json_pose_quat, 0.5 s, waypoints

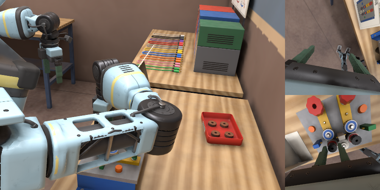R 447 32 131, 0 0 -100, -82 -57 0, 34. L 412 381 208, 0 0 -100, 0 -100 0, 110. Base. Camera 29 -636 654, 58 68 -45, 78 -62 6
{"right": {"position": [0.447, 0.032, 0.131], "rotation": [0.000, -0.887, 0.462, -0.001], "gripper": 0.034}, "left": {"position": [0.412, 0.381, 0.208], "rotation": [0.000, 1.000, 0.000, 0.000], "gripper": 0.110}, "base": [0.000, 0.000, 0.000]}

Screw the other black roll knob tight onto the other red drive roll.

{"right": {"position": [0.447, 0.033, 0.132], "rotation": [0.001, -0.999, -0.034, -0.001]}, "base": [0.001, 0.000, 0.000]}
